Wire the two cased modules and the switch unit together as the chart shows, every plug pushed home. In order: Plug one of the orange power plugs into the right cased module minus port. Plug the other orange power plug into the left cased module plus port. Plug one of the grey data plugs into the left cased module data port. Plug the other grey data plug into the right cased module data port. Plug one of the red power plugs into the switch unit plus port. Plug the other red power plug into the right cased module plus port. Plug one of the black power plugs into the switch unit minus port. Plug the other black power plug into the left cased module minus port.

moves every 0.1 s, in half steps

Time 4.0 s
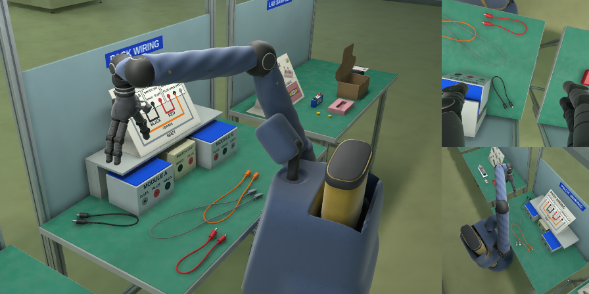C528 R430676581501600500457501410152t500408677i515590678m485590678e534616623

R502498499
hold
Re508496509
Re516492516
Re517490518
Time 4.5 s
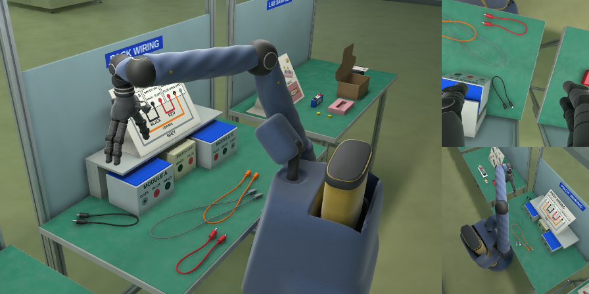C528 R430676581502600500457501409152t500408677i515590678m485590678e536615624

Re514492520
hold
hold
hold
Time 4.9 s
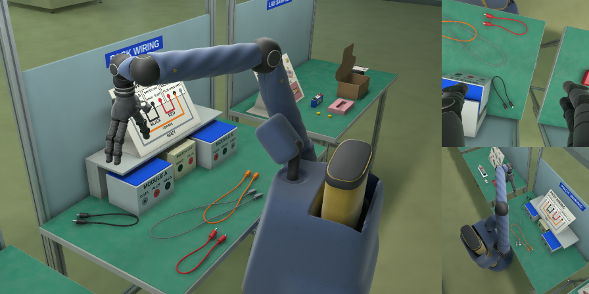C528 R430676581502600500457501410152t500408677i515590678m485590678e538614626

B499501500
B496506500
B492513500
B488521500
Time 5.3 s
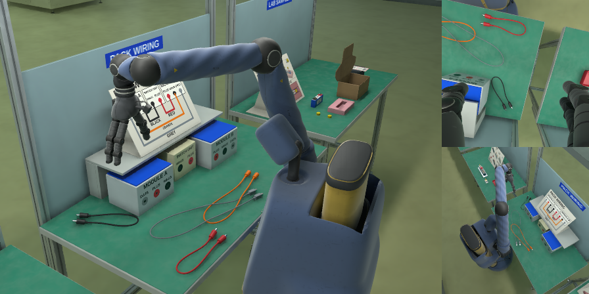C528 R430676579501600500457500409152t500408677i515590678m485590678e539614623

B483528500
B479535500
B475541500
B472547500
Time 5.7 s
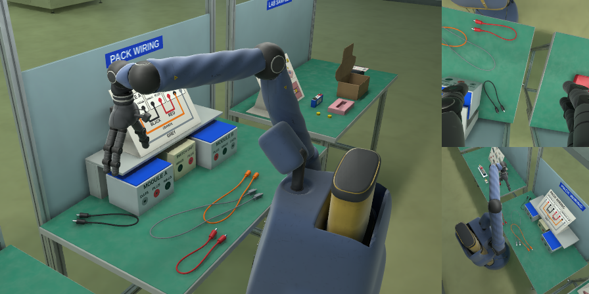C528 R432676562501600500458501409152t500408677i515590678m485590678e540614607

B469552500
B466556500
B464559500
B462562501
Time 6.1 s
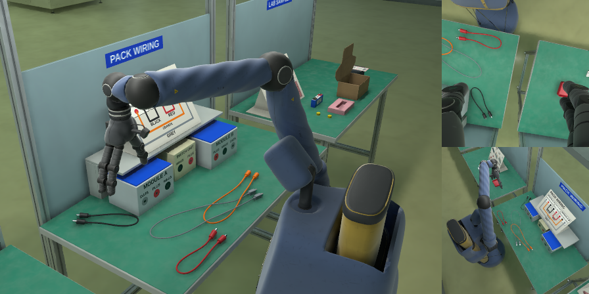C528 R435676535501600500457501409152t500408677i515590678m485590678e543614581

B461564501
B461564500
B462563500
B463561500
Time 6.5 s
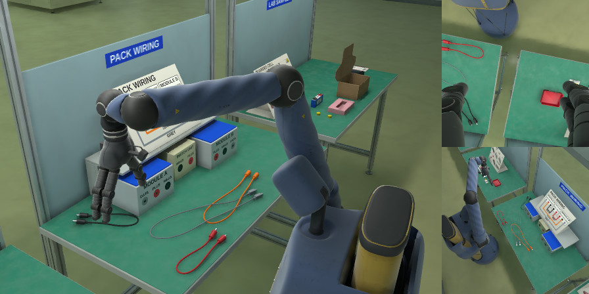C528 R438676504501600500458501409152t500408677i515590678m485590678e546614550

B465559500
B466556500
B469552500
B472546500
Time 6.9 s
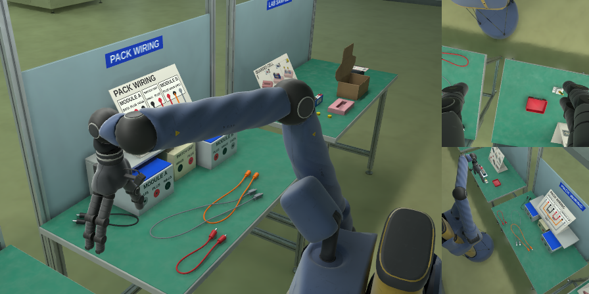C528 R440676477501600500458501409152t500408677i515590678m485590678e549614523

B475541500
B479534500
B483527500
B488520501
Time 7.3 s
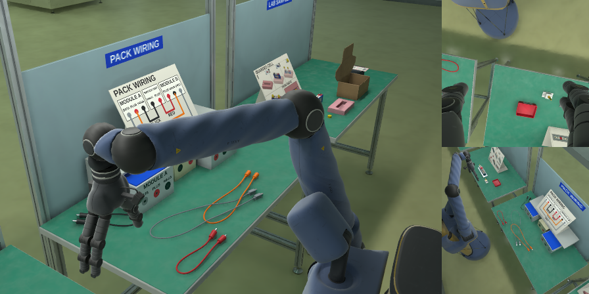C528 R442676460501600501458501409152t500408677i515590678m485590678e550614506

B493513500
hold
hold
hold
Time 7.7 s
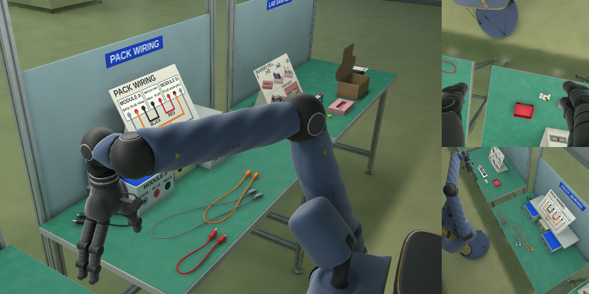C528 R442676457502600500458501409152t500408677i515590678m485590678e551614502

hold
hold
hold
hold
hold
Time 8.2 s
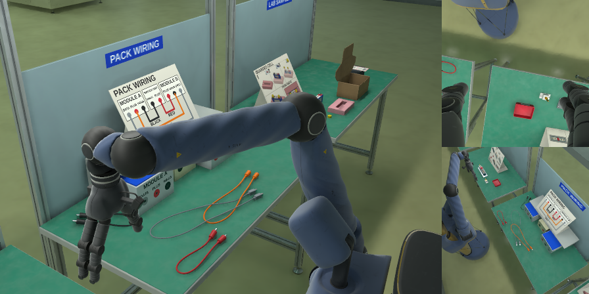C528 R442676457501600500458501409152t500408677i515590678m485590678e551614502

hold
hold
Re492494509
hold
Re488488519
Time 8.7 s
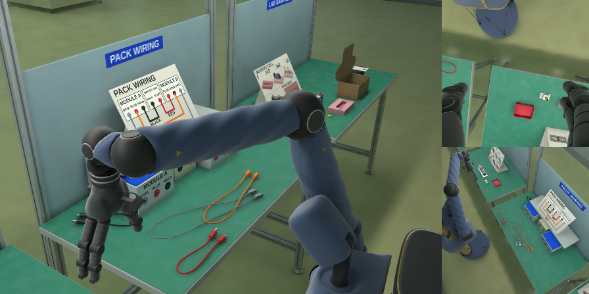C528 R442676457501600500458501409152t500408677i515590678m485590678e550613504

R503500498e487488521
Re485484525
Re483486526
Re481482527
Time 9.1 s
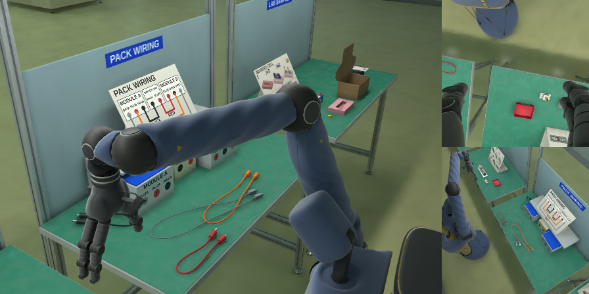C528 R443676457501600500458501409152t500408677i515590678m485590678e548610508

Re480482530
Re477480532
R502500499e476480535
Re476478535
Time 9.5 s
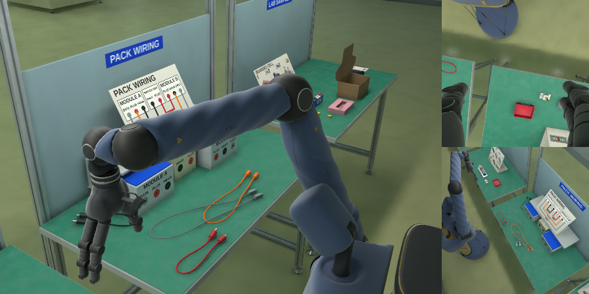C528 R443676457501600500458501409152t500408677i515590678m485590678e544606514

Re474478536
Re473476537
Re471476538
Re472474535
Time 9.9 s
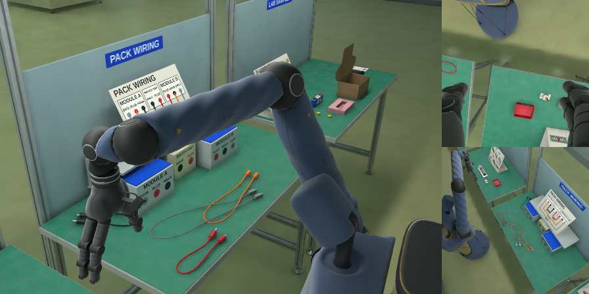C528 R443676457501600500457501409152t500408677i515590678m485590678e539601522

Re472474535
Re470474536
Re470474536
Re471474533
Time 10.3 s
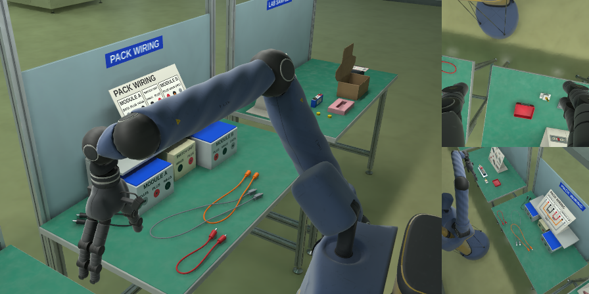C528 R442676457501600500458501409152t500408677i515590678m485590678e534595528

Re470474531
Re470474529
Re470476529
Re471476526
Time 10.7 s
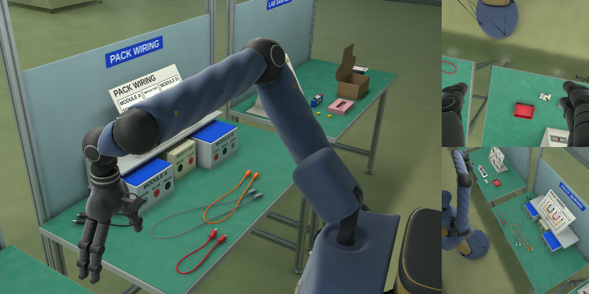C528 R443676457501600500458501409152t500408677i515590678m485590678e528589534

Re472476523
Re473476521
Re473478521
Re474478520
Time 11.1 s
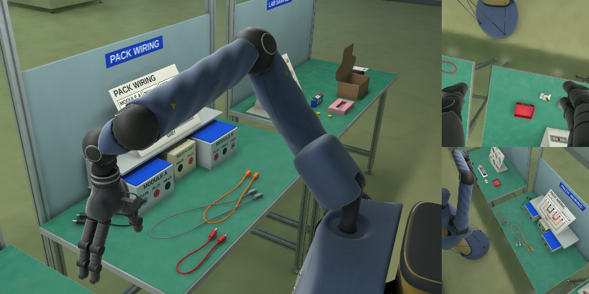C528 R443676457501600500457501409152t500408677i515590678m485590678e523584538

Re475478517
Re475478517
Re475478517
Re474478515
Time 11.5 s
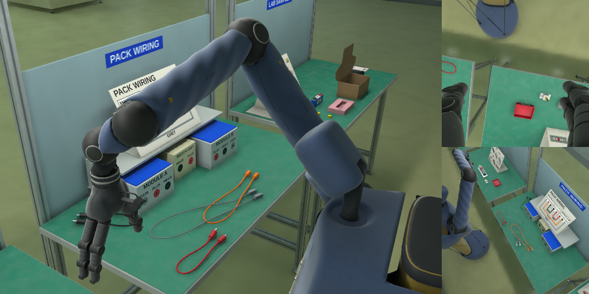C528 R442676457501600500458501409152t500408677i515590678m485590678e519579542

Re474478515
Re476476514
Re475476512
Re475478512
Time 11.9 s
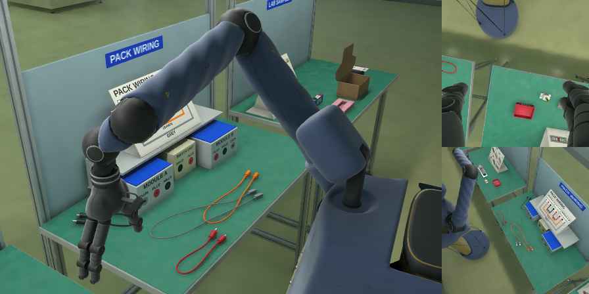C528 R443676457501600500458501409152t500408677i515590678m485590678e514574544

Re475478512
Re474478511
Re476476510
Re476478510
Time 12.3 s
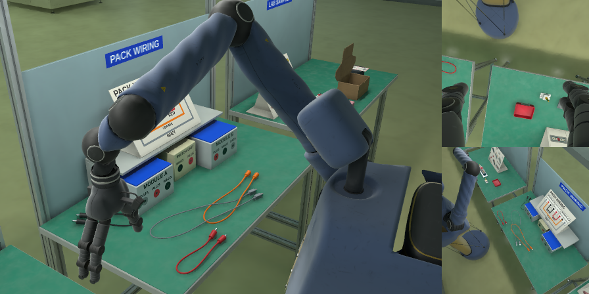C528 R442676457501600500458501409152t500408677i515590678m485590678e509568546

Re477478509
Re476480507
Re476480507
Re476480507
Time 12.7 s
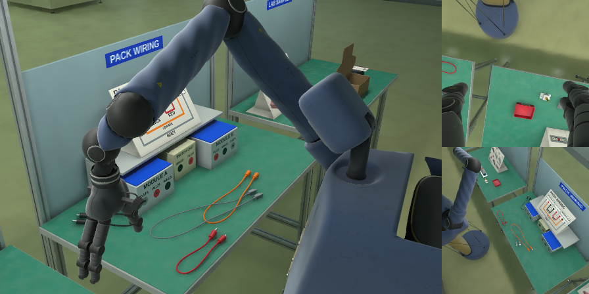C528 R442676457502600500457501409152t500408677i515590678m485590678e505564548

R502496496e478478506
Re477478504
Re480482505
Re483486503
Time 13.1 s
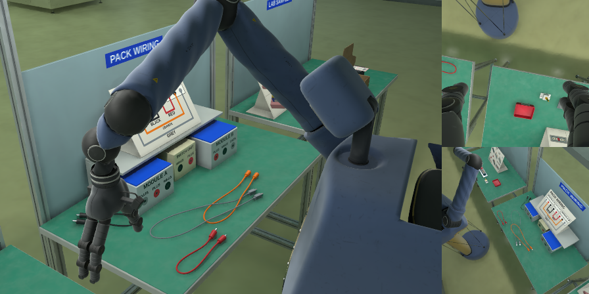C528 R442676457501600500457501409152t500408677i515590678m485590678e501559548

Re485488502
Re486488504
Re486488504
Re488490503
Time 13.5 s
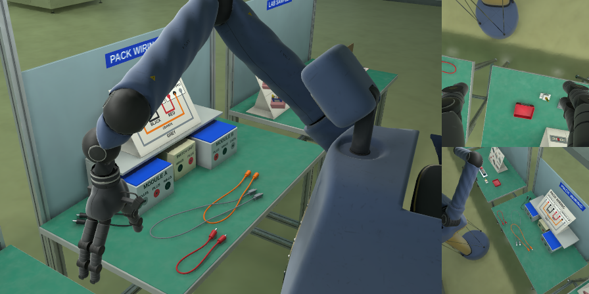C528 R443676457501600500458501409152t500408677i515590678m485590678e498556549

Re489492502
Re489494502
hold
Re492496502
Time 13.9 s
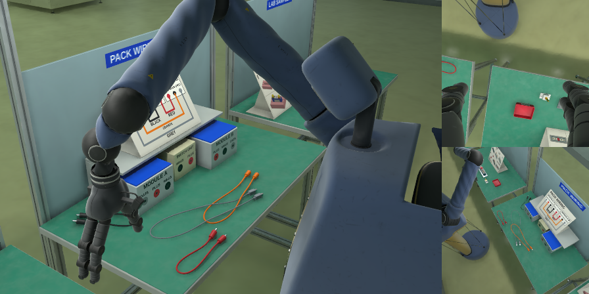C528 R442676457501600500458501409152t500408677i515590678m485590678e496554549

hold
Re494496501
hold
hold
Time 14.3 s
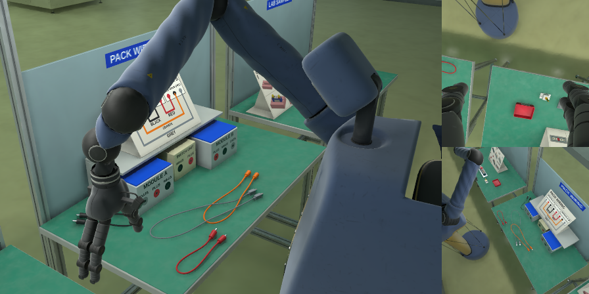C528 R443676457501600500458501409152t500408677i515590678m485590678e496553549

hold
hold
E497500
E479500
E449499
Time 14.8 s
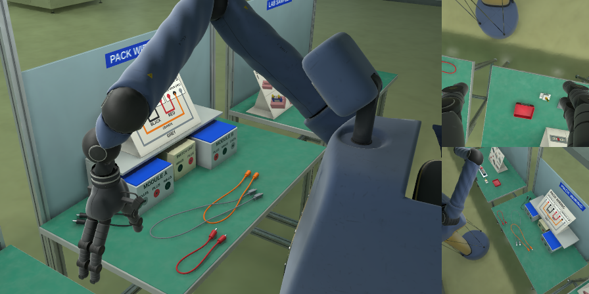C528 R443676457501600500458501409152t500408677i515590678m485590678e496553549

E419499
E402498
E408499
E435499
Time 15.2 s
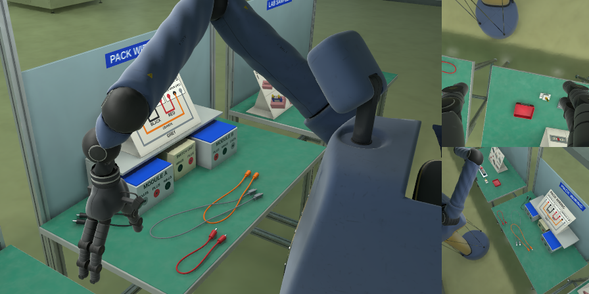C528 R443676457501600500458501409152t500408677i515590678m485590678e496553549

hold
hold
hold
hold
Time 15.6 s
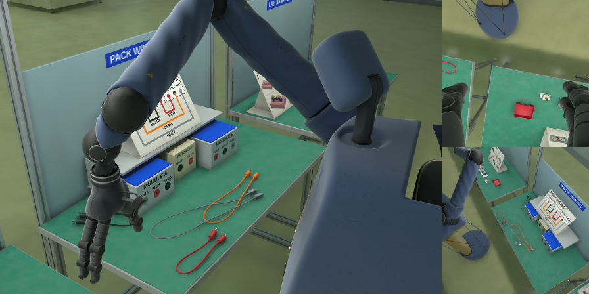C528 R443676457501600500458501409152t500408677i515590678m485590678e496553549

hold
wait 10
R513508529500506500500t500502500i500498500m500498500
R526518565502514501500t500511500i500489500m500489500
R536528597501520503500t500512500i500488500m500488500e518512593
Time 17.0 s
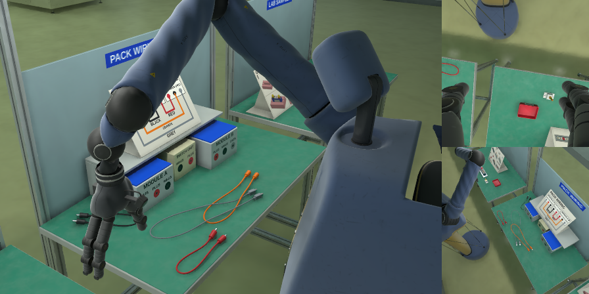C528 R445678463501600501453501412152t500412677i515587679m485587679e497554555

R542532611501522503500t500511499i500489499m500489499e526512603
R545534617502522501500t500508499i500490499m500490499e531516606
R544534616502522501500t500506500i500489500m500489500e535520604
R539536616502524501500t500506500i500488500m500488500e539522601
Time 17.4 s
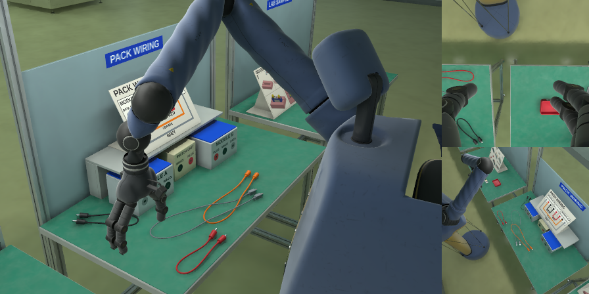C528 R453685487499600500440500420124t500425677i515571678m485572678e503557577

R537540616503524499500t500506500i500488500m500488500e541526598
R542538615503524499500t500507500i500488500m500488500e547528595
R546534613504524500500t500508500i500488500m500488500e553526594
R543530609503524502500t500508500i500495500m500495500e554524587
